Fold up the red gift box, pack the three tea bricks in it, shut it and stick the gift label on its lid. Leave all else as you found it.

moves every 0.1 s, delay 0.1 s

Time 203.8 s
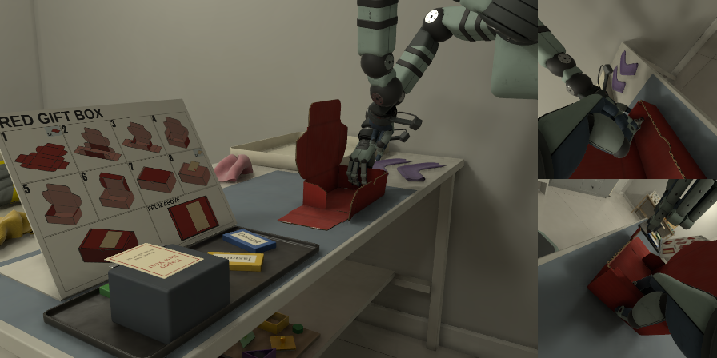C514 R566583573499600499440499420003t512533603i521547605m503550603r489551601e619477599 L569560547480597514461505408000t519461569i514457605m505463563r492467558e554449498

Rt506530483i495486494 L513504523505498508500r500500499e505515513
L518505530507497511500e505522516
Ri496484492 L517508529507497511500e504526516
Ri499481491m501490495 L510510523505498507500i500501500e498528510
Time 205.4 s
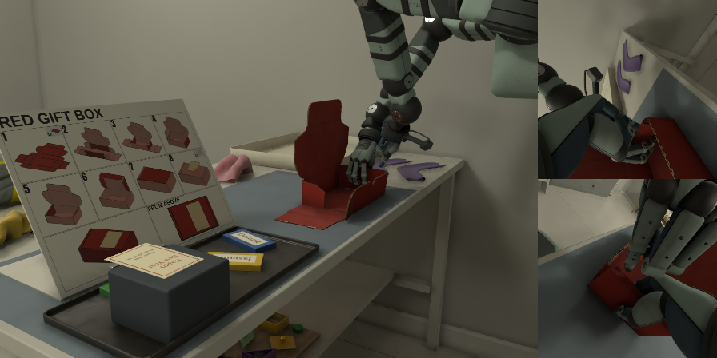C514 R567583573500600500440500420003t513533603i521548605m504549603r489551600e619477599 L576568565463590523464509407000t518463568i515462604m505463562r492467556e554467505

Rt503520492i496490496m500493497r501498499 L500507499i499500500e497508499
Rt502510496i498495498m500496498r500499500 L500507499e499509501
Rt500500499i501499500m501500500r499500500 L500509498i500498501
R501503499t501500500i502499500 L499512497
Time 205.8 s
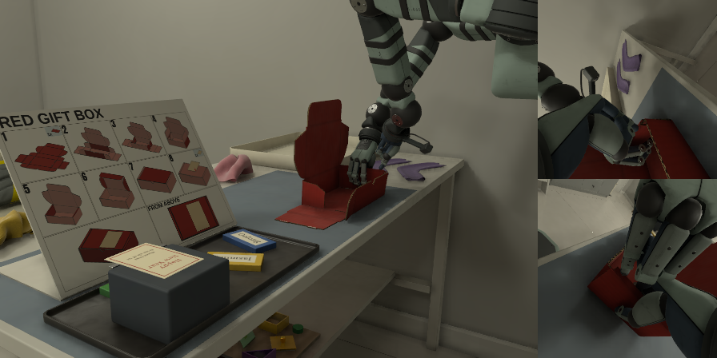C514 R567583573500600500440500420004t513532604i519548605m503550603r490551601e619477599 L576570565463590524464510407000t518463568i515463604m505463562r492467556e553469505

Rm500499500 L499513497i499497501
Rt500499501i498498500m500503502r501503501 L499514496
R501502500t501505498i496495498m500501501r501502501 Li499496501
Rt501511496i496492497m500499500r501501501 L497511496
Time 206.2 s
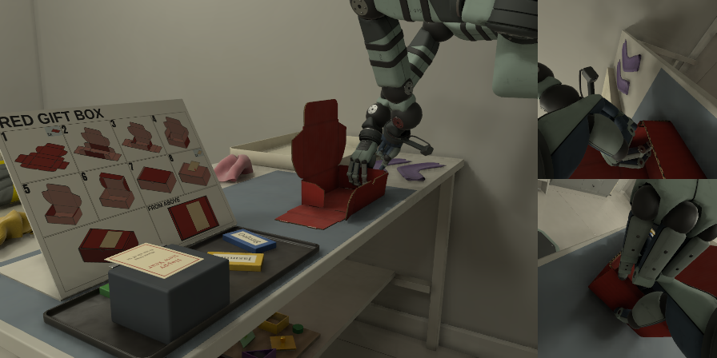C514 R567583572500600500440500420007t513530604i521549606m504551604r489552601e619478599 L577571566463590525464511407000t518463568i514459605m505463562r492467556e553471505

Rt500498501i498500499m500498500r500497501
hold
L501499497
Ri500498499
